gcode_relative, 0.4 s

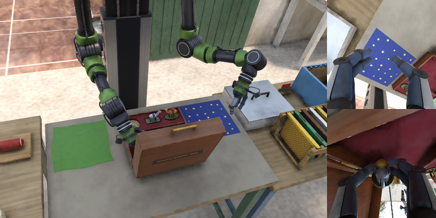R 529 -50 41, 17 64 -75, -97 26 0, 27, tips 0 -22 145, 12 23 146, -12 22 147. L 483 370 135, 9 0 -100, 50 -87 5, 40, tips 0 29 145, 12 -28 147, -12 -28 147. Base. Camera 1184 -293 985, -65 28 -71, 32 94 9

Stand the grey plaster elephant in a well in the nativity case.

T1 G91 G1 X-20.2 Y-1.4 Z14.9 A0.0 B0.0 C0.0 S12.1
T1 M100 (thumb) 0.0 4.0 -1.3
T1 M100 (index) 0.0 -1.6 0.0
T1 M100 (middle) 0.0 -2.0 -0.9
T2 G91 G1 X0.0 Y0.0 Z0.0 A0.0 B0.0 C0.0 S40.2
